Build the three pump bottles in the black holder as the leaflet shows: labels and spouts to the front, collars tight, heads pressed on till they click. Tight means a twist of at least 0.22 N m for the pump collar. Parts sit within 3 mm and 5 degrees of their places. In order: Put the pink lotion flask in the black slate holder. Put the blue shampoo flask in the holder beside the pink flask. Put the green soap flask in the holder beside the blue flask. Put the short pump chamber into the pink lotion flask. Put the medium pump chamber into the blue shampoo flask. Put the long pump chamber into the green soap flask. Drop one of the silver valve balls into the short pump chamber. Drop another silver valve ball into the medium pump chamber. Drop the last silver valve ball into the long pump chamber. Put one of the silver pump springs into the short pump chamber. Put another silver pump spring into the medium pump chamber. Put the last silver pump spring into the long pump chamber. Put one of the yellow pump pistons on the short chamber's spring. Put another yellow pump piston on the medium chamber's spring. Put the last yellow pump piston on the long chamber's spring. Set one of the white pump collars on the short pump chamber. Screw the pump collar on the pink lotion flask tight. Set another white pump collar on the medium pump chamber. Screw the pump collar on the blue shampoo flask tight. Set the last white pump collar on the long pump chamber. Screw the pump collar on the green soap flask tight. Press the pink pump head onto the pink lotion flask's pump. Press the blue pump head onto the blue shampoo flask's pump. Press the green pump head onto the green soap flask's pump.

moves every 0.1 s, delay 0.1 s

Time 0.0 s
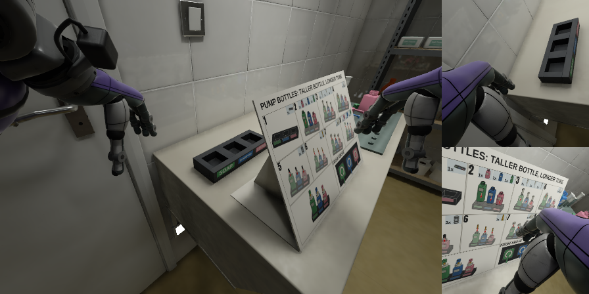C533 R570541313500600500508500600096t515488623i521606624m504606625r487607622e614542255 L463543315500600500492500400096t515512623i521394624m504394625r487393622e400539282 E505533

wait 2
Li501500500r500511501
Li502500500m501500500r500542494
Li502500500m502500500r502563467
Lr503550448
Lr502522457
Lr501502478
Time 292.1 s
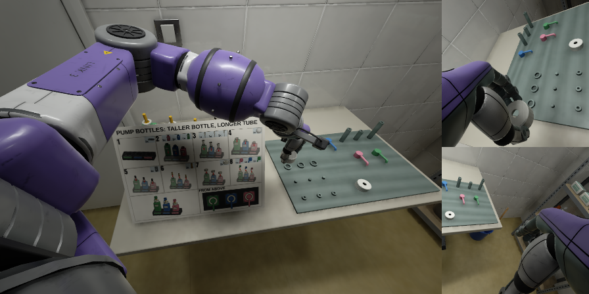C546 R636538242500600500560500580096t515488623i521606624m504606625r487607622e606530162 L548590333501600500433500426036t515479624i524428625m506428625r490457556e460530333 E537546

L480451517500488501500e483477497
L478453518500487500500e483480496
L475457521500485500500t502486497i499508498m500506499e483481495
L471466522499484501500
L469477523499482500500
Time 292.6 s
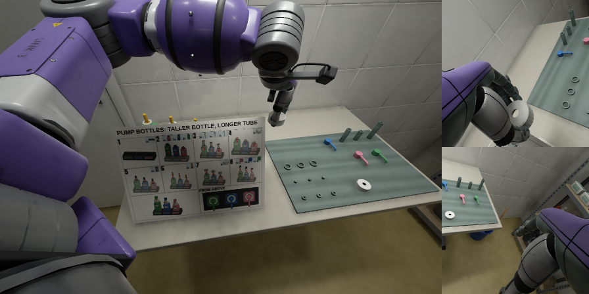C546 R636538243500600500560500580096t515488623i521606624m504606625r487607622e606530162 L536565344501600500455500411036t516479624i524428625m506428625r490457556e449518332 E537546

L467489523500481501500
L465495524500481501500
L466499523500482500500
L465502522500482500500e481501495
L464505520500482500500
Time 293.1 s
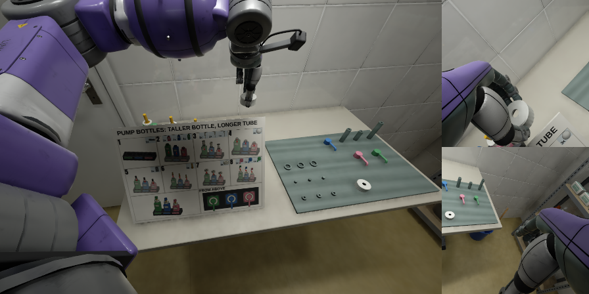C546 R636539243500600500561500580096t515488623i521606624m504606625r487607622e606530161 L519561355501600499485499401036t516479624i524428625m506428625r490457556e439518329 E537546

L464507519500481501500
L463510519500481501500
L463513518500482500500
L462514518500482500500
L463515516500482501500t500486497
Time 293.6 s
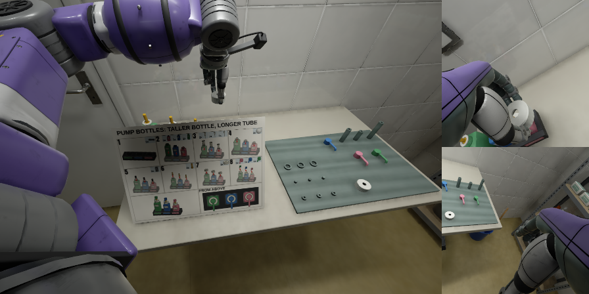C546 R636538242500600500560500580096t515488623i521606624m504606625r487607622e606530161 L497566367502600499523499403036t516479624i524428625m506428625r490457556e429521326 E537546

L462516515501481501500e486505494
L462516514501481500500
L461515514500481500500
L461516513500482500500
L461516512500482500500
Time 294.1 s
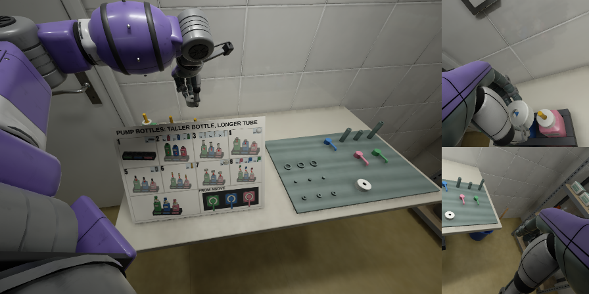C546 R636538242500600500561500580096t515488623i521606624m504606625r487607622e606530162 L476574375502600500556499417036t515479624i524428625m506428625r490457556e421525323 E537546

L461516511500482500500
L462515509500482500500
L467513507500485500500
L475510505500489500500
L486505503501493501500
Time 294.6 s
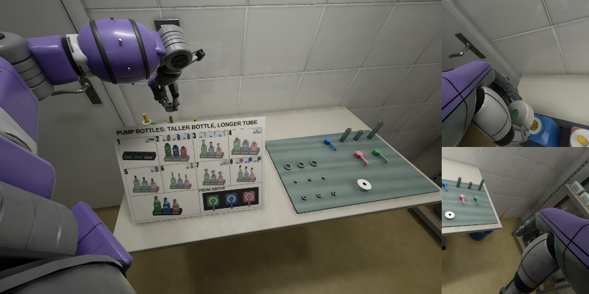C546 R636538242500600500561500580096t515488623i521606624m504606625r487607622e606530162 L457582380502600500578498437036t515479624i524428625m506428625r490457556e415529319 E537546

hold
hold
hold
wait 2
L501500500
hold
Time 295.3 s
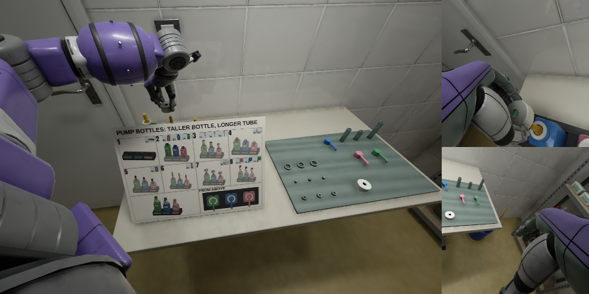C546 R636538242500600500561500580096t515488623i521606624m504606625r487607622e606530162 L454583381502600501581499442036t515479624i524428625m506428625r490457556e414529319 E537546

L501500500
hold
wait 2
L502512499499500500500
L503522498498501501500e504500503
L503520499
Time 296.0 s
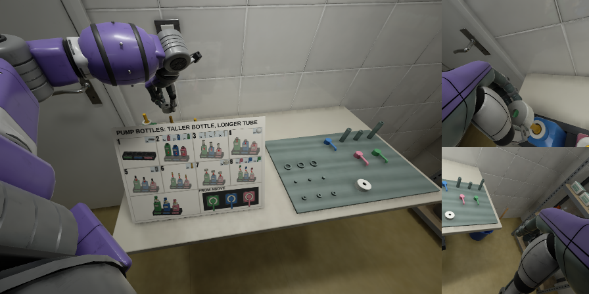C546 R636538242500600500561500580096t515488623i521606624m504606625r487607622e606530162 L454585380501600501581499442036t515479624i524428625m506428625r490457556e415530319 E537546

L501515500
L500522500
L500529500
L500524500
L500513500
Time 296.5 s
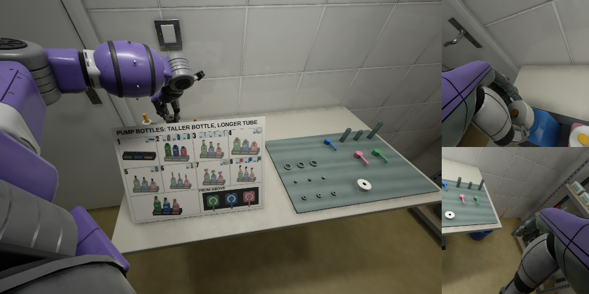C546 R636538242500600500561500580096t515488623i521606624m504606625r487607622e606530162 L455598380500600499581499441036t515479624i524428625m506428625r490457556e417531321 E537546

hold
L500502499
hold
L500502500500500500500
hold
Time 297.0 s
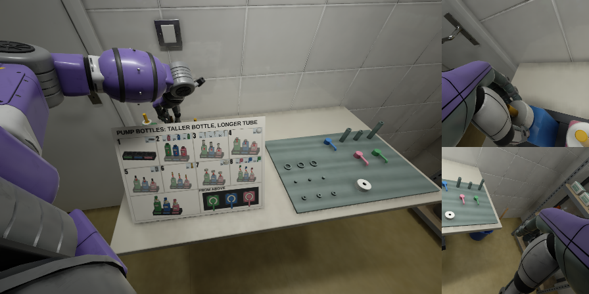C546 R636538242500600500561500580096t515488623i521606624m504606625r487607622e606530162 L455601380500600500581499441036t515479624i523428625m506428625r490457556e417532321 E537546

L500501500t501484497m500507498
L500500500500502500500
L500500500500511500500
L500501500500522500500
L500501500500536500500
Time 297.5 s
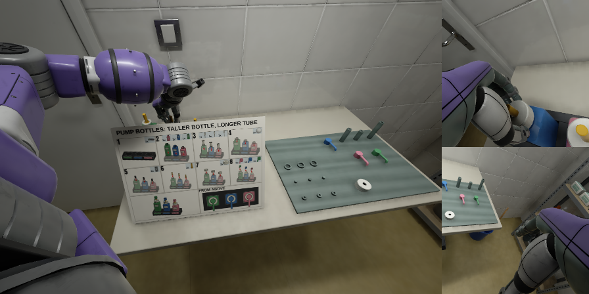C546 R636538242500600500561500580096t515488623i521606624m504606625r487607622e606530162 L455601380500600500573500432036t515479624i523428625m506428625r490457556e416532320 E537546

L500501500499546500500
L500501500499551500500
L500501500500552499500
L500501499500547499500
L500501499500543499500
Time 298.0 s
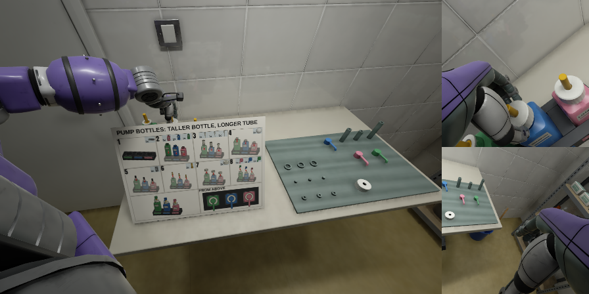C546 R636538242500600500560500580096t515488623i521606624m504606625r487607622e606530162 L455601380499600499496499400035t515479624i523428625m506428625r490457556e401533307 E537546

L500501500500539499500
L499502500500538499500
L499502500500537500500
L500501500500536500500
L500501500499536499500
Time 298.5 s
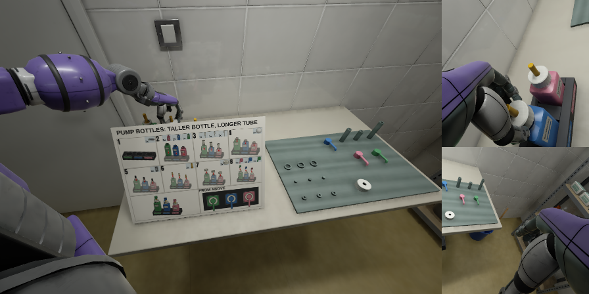C546 R636538242500600500561500580096t515488623i521606624m504606625r487607622e606530162 L455601380499600500436499423035t515479624i523428625m506429625r490457556e398533304 E537546

L500501500499538499500
L500502500500542500500
L501501500500547500500e531498530
L501501500499551500500
L501501501499552500500t501486498m500506499
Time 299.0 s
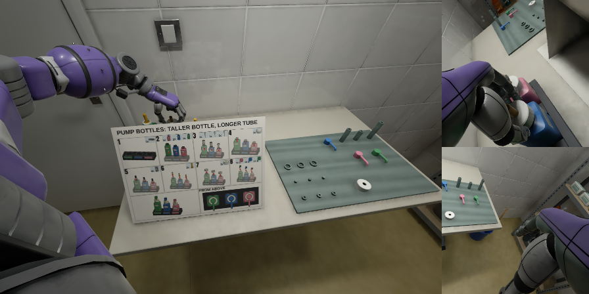C546 R636538242500600500561500580096t515488623i521606624m504606625r487607622e606530162 L455601380499600501400499499036t515479624i523428625m506429625r490457556e408533314 E537546

L501501500499544500500t500494499i500503499m500503499
L501501499500534500500t499500500i499500500m500499500
L501501499500513500500t499501500i500499500
L501501500499489501500t499501500i500498500m500498500e490495495
L499500500499470501500t500502500i500498500m500497500
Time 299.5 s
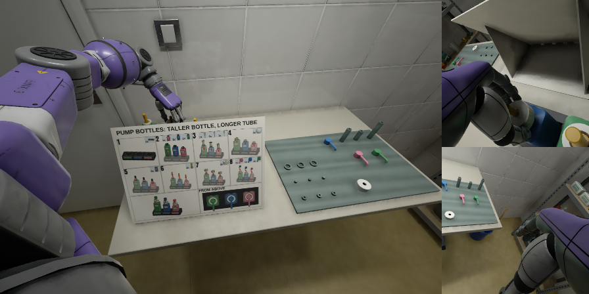C546 R636538242500600500561500580096t515488623i521606624m504606625r487607622e606530161 L455601380500600501413500550039t515481625i523427625m506428625r490457556e427536326 E537546

L499500499500456500500t500503500i500497500m500496500
L500500499500450500500i500498500
L500499500500449500500m500498500r500501502
L500499500501453499500i500499500r500501505
L501499500501459499500m500499500r500502506
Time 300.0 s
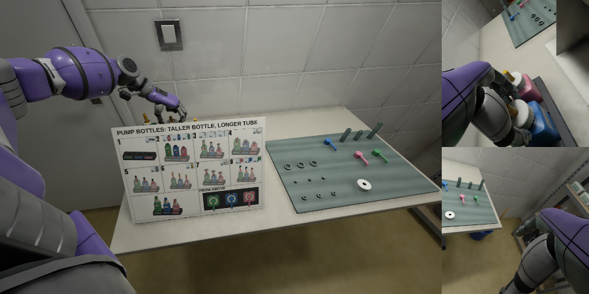C546 R636538242500600500561500580096t515488623i521606624m504606625r487607622e606530162 L455602380498600499405498468045t515484625i523424625m506423625r490458557e406533312 E537546

L501499500501463499500i500499501r500502506
L500499500501464499500r500501505
L500499500500465499500i500499500
L501500500500466500500
L501500500500463500500
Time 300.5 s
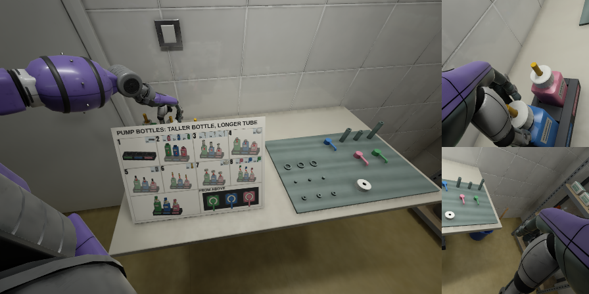C546 R636538242500600500561500580096t515488623i521606624m504606625r487607622e606530162 L455602380500600499448499415047t515484625i523423625m506423625r490460566e398533303 E537546

L500499501500462500500
L500500501501458500500
L500500501501454501500
L500500501500450501500e525499528
L500500500500449500500
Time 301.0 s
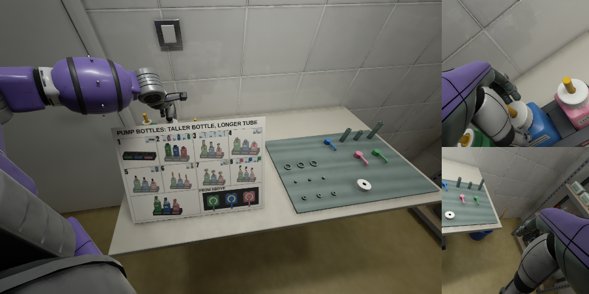C546 R636538242500600500561500580096t515488623i521606624m504606625r487607622e606530162 L455601380500600500515500401047t515484625i523422625m506423625r490460566e402533308 E537546

L500499501500453501500t500495500i500504500m500504500e533495528
L500501500499461501500t500494500m500505500
L500499500499478501500i500504500m500505500
L499500499499502501500t500495500i500504500m500504500
L499500499500523501500t500499500i500501501m500501500
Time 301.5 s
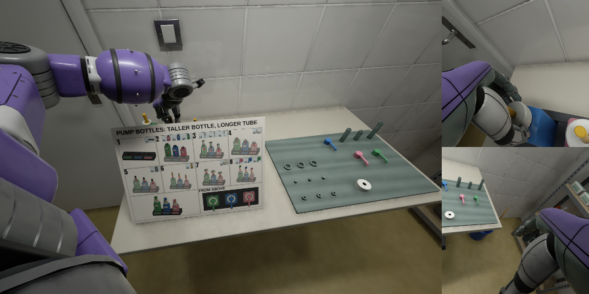C546 R636538242500600500561500580096t515488623i521606624m504606625r487607622e606530161 L455601380501600500577500436039t515480625i523427625m506426625r490460566e416532320 E537546

L499501499500539500500t500494499i500501500m500503499
L500501500499549500500t500488497i500504499m500505498r500500497
L500501500500552500500t500484496i499507498m500507498
L499500500500551499500m500507498r500500497
L499500500500546499500t499484497i499507499m500509498r500500497
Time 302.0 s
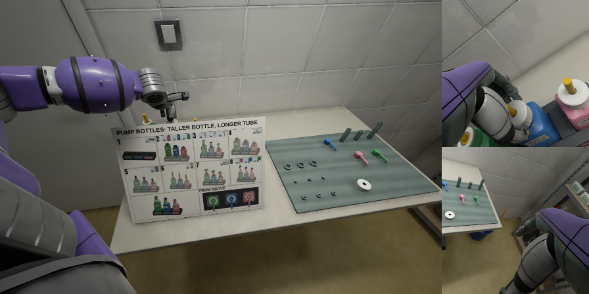C546 R636538242500600500560500580096t515488623i521606624m504606625r487607622e606530162 L455602380499600499509499400035t516478624i523428625m506427625r490460563e403533309 E537546

L500500500500542499500
L500500500500539499500r500500497
L499500501500536499500
L499500501500535500500m500508498r500499497
L500501501500534500500
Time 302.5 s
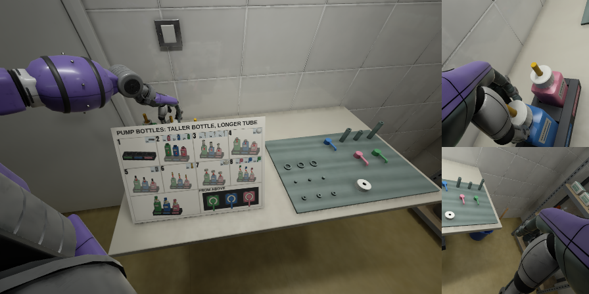C546 R636538242500600500561500580096t515488623i521606624m504606625r487607622e606530162 L455602380499600499443499418035t516478625i523428625m506427625r490460559e398533303 E537546

L500501501500535499500
L499501501500537499500r500499498
L500501500500543500500
L501501500500549500500e534498532
L501501501499552500500
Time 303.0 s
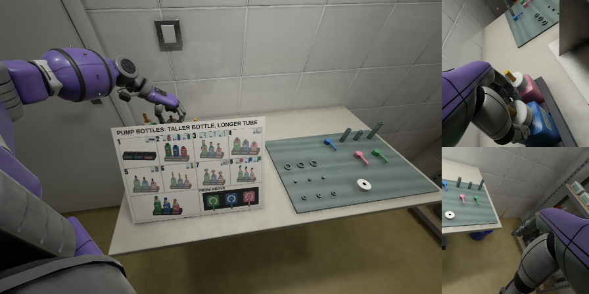C546 R636538242500600500561500580096t515488623i521606624m504606625r487607622e606530162 L455602380499600500401499484035t516478625i523428625m506427625r490458556e405534311 E537546

L501500502500550500500t499487497i500505499m500506498r500499500
L501501500499543500500t500495499i500502499m500503499
L501501500499530501500t500501500i500499500m500500499r500501500
L501500499499518501500t500501500m500499500r500501500
Lt499501500i500498500m500498500
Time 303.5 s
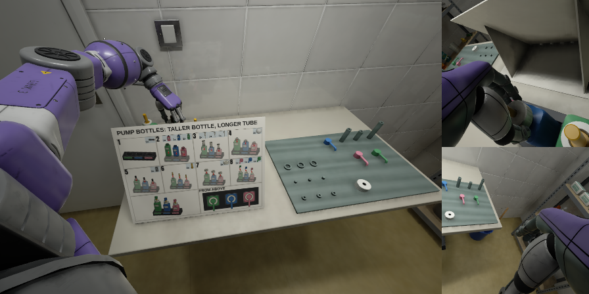C546 R636538242500600500561500580096t515488623i521606624m504606625r487607622e606530162 L455602380501600501417500555038t516480625i524427625m506427625r490458556e428536327 E537546

L500501500t499502500i500498500m500497500
Lt499505500i500496500m500496500r500500501
Li500496500r500501505
Lt500502500i500498500m500499500r500502506
Li500499500r500502506
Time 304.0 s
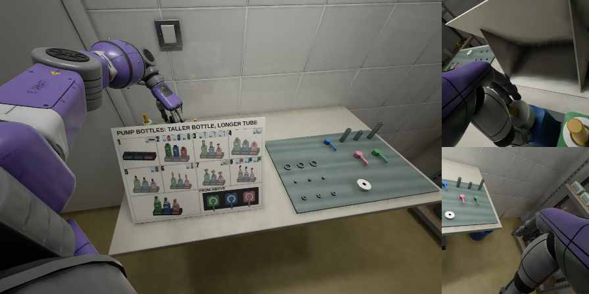C546 R636538242500600500561500580096t515488623i521606624m504606625r487607622e606530162 L455602380500600500418500558047t515485625i524423625m506422625r490459559e431537328 E537546

L500500500500499500500r500500505
L500500500500490500500t500499500r500500504e486494494
L500500500500478500500
L499500500500465500500
L499499500501454500500
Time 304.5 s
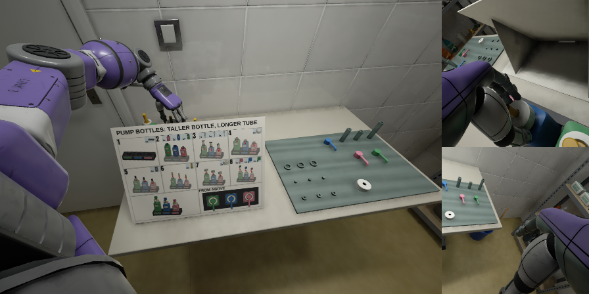C546 R636538242500600500561500580096t515488623i521606624m504606625r487607622e606530161 L455602380499600500407499537047t516484625i524422625m506422625r490460566e425535325 E537546

L499499500501450500500
L499499499501449499500
L500499500501453499500
L501499500501459499500
L501499500501463499500
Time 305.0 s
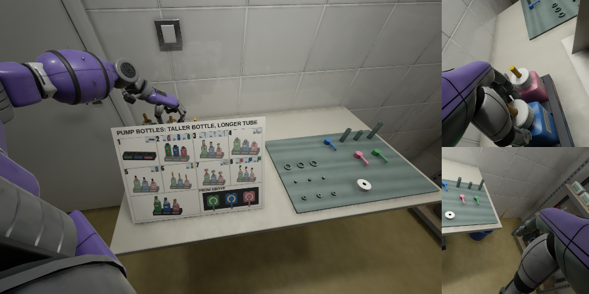C546 R636538242500600500561500580096t515488623i521606624m504606625r487607622e606530162 L455602380498600499413498451046t516484625i524422625m506422625r490460566e403533309 E537546

L501500499500464499500
L501500500500466499500
L500500500500465500500
L500499501500463500500
L500499501501460500500
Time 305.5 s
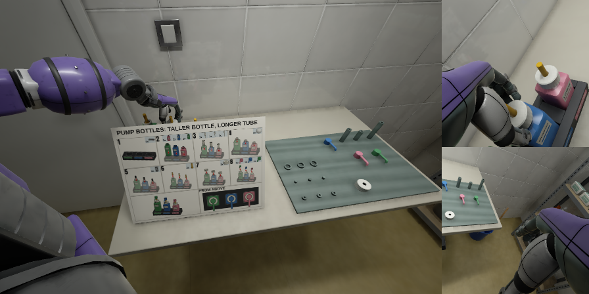C546 R636538242500600500561500580096t515488623i521606624m504606625r487607622e606530162 L455602380500600499462499408046t516484625i524422625m506422625r490460566e398533303 E537546

L500500501501458500500
L500500501500453500500
L500500501500449501500e527497529
L500501500500449501500
L500499501500453501500t499495500i500505500m500505500
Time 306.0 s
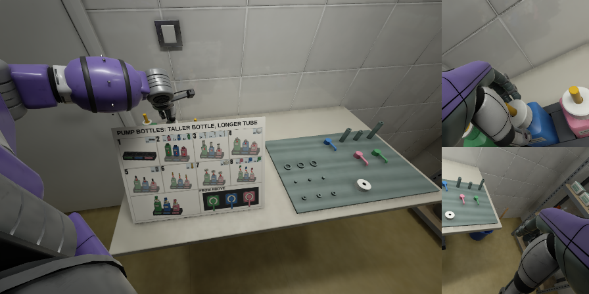C546 R636538243500600500560500580096t515488623i521606624m504606625r487607622e606530162 L455602380501600500545499411046t516484625i524422625m506422625r490460566e406534312 E537546

L500501499499463501500e529496522
L500500500499483501500t500495500i500505500m500505500
L499499500499507501500t500499500i500499500m499500500
L499500499499527501500t501493499i500502500m500502500r500500499
L499500500500541500500t501487497i499505499m500505498r500500497
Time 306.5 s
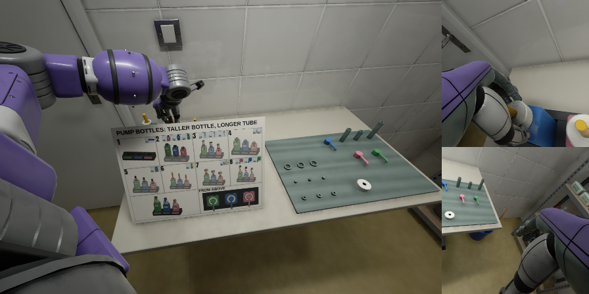C546 R636538242500600500561500580096t515488623i521606624m504606625r487607622e606530161 L455602380501600500573499432039t515481625i524427625m506426625r490460566e415532319 E537546

L500501500500549500500t501485497i499507499m500508498
L500501499500552500500r500500497
L499500500500549500500t499486497i500508499m500509498r500500497
L499500500500545499500t499485497
L499501500500541499500r500500497
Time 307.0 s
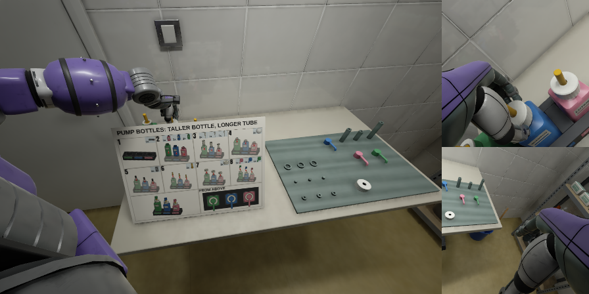C546 R636538242500600500560500580096t515488623i521606624m504606625r487607622e606530162 L455602380499600499488499401035t516478624i524429625m506427625r490460561e400534306 E537546

L499501500500538499500i499506499
L499501501500535499500r500499497
L499501501500535500500
L499501501500536500500
L500501501499536499500t498485497r500499499
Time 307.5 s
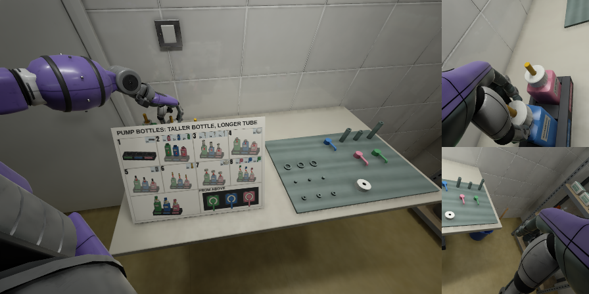C546 R636538242500600500561500580096t515488623i521606624m504606625r487607622e606530162 L455602380499600500427499432035t516478624i524429625m506427625r490459557e398533304 E537546

L500501501499538499500
L500501501500544500500
L500501501500549500500r500499499e537497534
L501501501499551500500
L501500502500548500500t499489498i500504499m500506499
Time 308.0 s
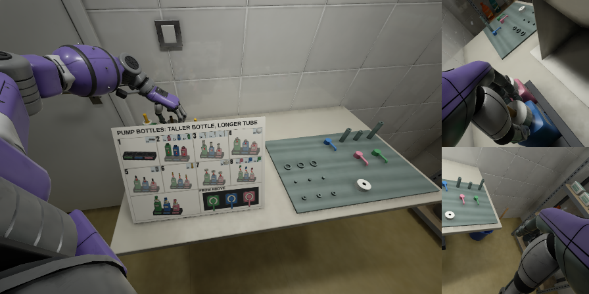C546 R636538242500600500561500580096t515488623i521606624m504606625r487607622e606530162 L454602380499600501400499507035t515478625i524429625m506427625r490458556e410533316 E537546

L502501500499540500500t500497500i500501500m500502500
L502501500499526500500t500501500i500499500m500499500r500501501
L501501500499504500500t500501500i500498500m500499500
L500501500500481500500t499501500i500498500m500498500
L499500500500463500500t500502500i500498500m500497500
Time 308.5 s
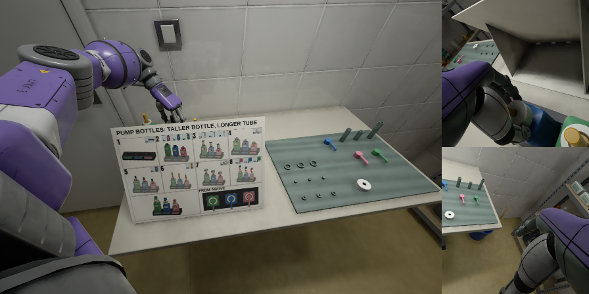C546 R636538242500600500560500580096t515488623i521606624m504606625r487607622e606530161 L455602380500600500411500546039t516480625i524427625m506426625r490458557e428536326 E537546

L500499500500453500500t500505500i500496500m500496500r500500502
L500499500500449500500i500496500m500498500r500501505
L500499500500450500500t499502500r500501505
L501499499501455499500i500499500r500501506
L501499500501460499500
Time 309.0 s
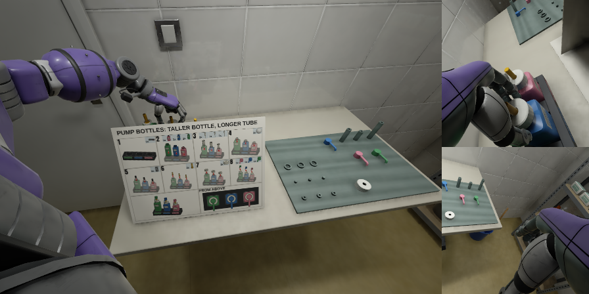C546 R636538242500600500561500580096t515488623i521606624m504606625r487607622e606530162 L454603380498600499407498462047t515485625i524422625m506422625r490459562e405533311 E537546

L501500500500463499500r500500503
L501500500500465499500r500500502
L501500500501466499500e495502492
L500500500501465500500
L500499500500462500500
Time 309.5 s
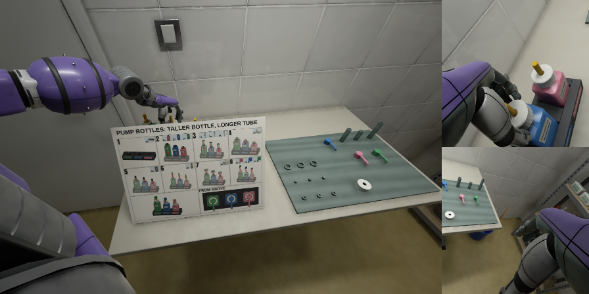C546 R636538242500600500561500580096t515488623i521606624m504606625r487607622e606530162 L455602380500600499452499412047t515484625i524422625m506422625r490460566e398533303 E537546

L500499501500460500500
L500500501500457500500
L500500501500452501500e520498524
L500500501500448501500e530495531
L500500501500448501500t500498500i500501500m500501500
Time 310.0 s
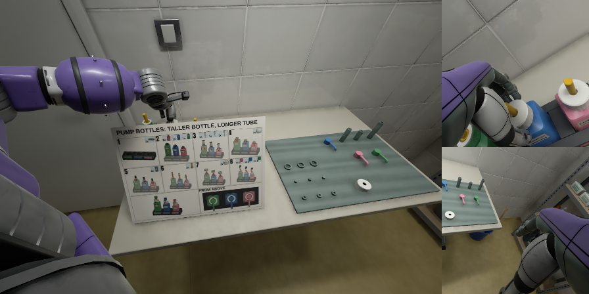C546 R636538242500600500560500580096t515488623i521606624m504606625r487607622e606530162 L455602380501600499531499405047t515484625i524422625m506422625r490460566e403534309 E537546

L499500501500455501500t500494500i500505500m500505500
L500501500500467501500m500505500
L500500499499488501500t500494500i500505500m500505500
L500500499499511501500t501497499i500501500m500501499
L499501500500530501500t501491498i499503499m500504498r500500498
